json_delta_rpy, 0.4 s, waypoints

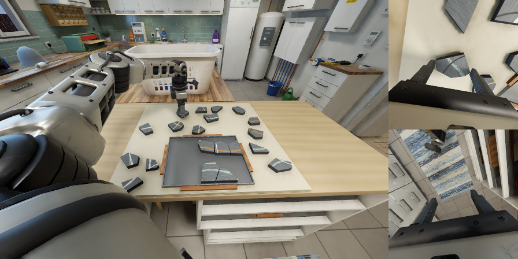R 292 -339 112, 0 0 -100, 87 49 0, 80. L 533 476 44, 0 0 -100, -61 -79 0, 85. Base. Head 38 40. Camera 107 53 410, 60 47 -64, 62 -79 0

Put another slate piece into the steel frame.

{"right": {"position": {"x": -0.3, "y": -0.2, "z": 0.1}}, "left": {"position": {"x": -40.1, "y": -43.2, "z": 24.0}, "rotation": {"roll": 0.1, "pitch": -0.1, "yaw": -7.5}, "grip": 0.67}, "head": {"pan": -0.1, "tilt": 0.0}}
